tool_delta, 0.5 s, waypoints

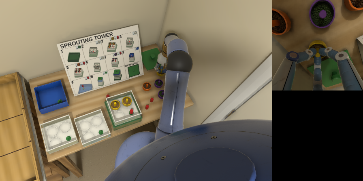R 240 1012 730, 0 100 0, -80 0 59, 7, tips 0 -12 146, 11 6 146, -9 5 147. Base. Camera 1047, 7 86 50, 100 -9 0

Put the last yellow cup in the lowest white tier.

R560501451501500486493t500507497i489494494m510494494 B500500500
